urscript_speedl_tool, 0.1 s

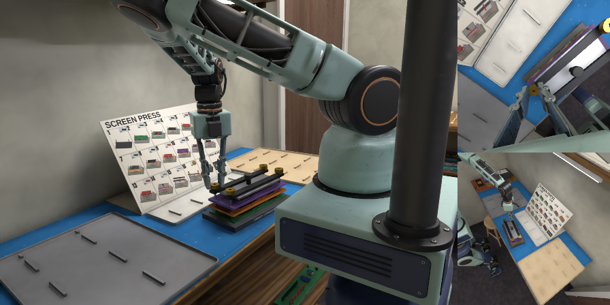R -56 314 835, -1 100 0, 96 0 28, 23. Base. Camera 430, -1 28 96, 100 5 0

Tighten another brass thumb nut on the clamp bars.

speedl(in_tool([0.000, 0.000, 0.000, 0.00, 0.00, 0.00]), a=5)
rq_move(255)
set_base([0.000, 0.000, 0.00])
